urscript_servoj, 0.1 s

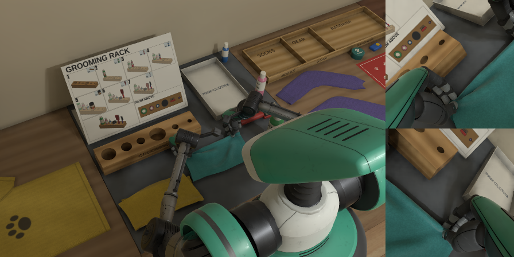R joints 36 42 -44 91 40 -70 29, 517 -226 23, -23 -2 -97, 97 8 -23, 0, tips 15 42 123, 21 55 126, 2 52 124, -13 48 122, -28 49 109. L joints 38 8 -48 80 17 -70 32, 521 -34 23, -13 -4 -99, -96 27 11, 1, tips 16 -42 123, 21 -58 125, 4 -58 125, -13 -54 122, -27 -55 109. Torso joints 312. Base. Camera -240 456 1272, 53 -35 -77, -53 -85 3
servoj([0.6312, 0.7273, -0.7643, 1.5899, 0.6948, -1.2176, 0.5055]) # right
rq_move(255) # right
set_thumb([0.015, 0.042, 0.123]) # right
set_index([0.021, 0.055, 0.126]) # right
set_middle([0.002, 0.052, 0.124]) # right
set_ring([-0.013, 0.048, 0.122]) # right
set_little([-0.028, 0.049, 0.109]) # right
servoj([0.6550, 0.1323, -0.8342, 1.3994, 0.3011, -1.2285, 0.5637]) # left
rq_move(251) # left
set_thumb([0.016, -0.042, 0.123]) # left
set_index([0.021, -0.058, 0.125]) # left
set_middle([0.004, -0.058, 0.125]) # left
set_ring([-0.013, -0.054, 0.122]) # left
set_little([-0.027, -0.055, 0.109]) # left
set_torso([0.312])
set_base([0.000, 0.000, 0.0000])

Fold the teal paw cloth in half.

servoj([0.6629, 0.6950, -0.7673, 1.5266, 0.7037, -1.2107, 0.4730]) # right
set_thumb([0.021, 0.081, 0.099]) # right
set_index([0.019, 0.030, 0.113]) # right
set_middle([0.005, 0.041, 0.118]) # right
set_ring([-0.013, 0.049, 0.122]) # right
set_little([-0.028, 0.050, 0.109]) # right
servoj([0.6855, 0.1110, -0.8246, 1.3313, 0.3178, -1.2063, 0.5387]) # left
rq_move(255) # left
set_thumb([0.016, -0.052, 0.118]) # left
set_index([0.021, -0.049, 0.122]) # left
set_middle([0.004, -0.054, 0.123]) # left
set_base([0.000, 0.000, -0.0001])
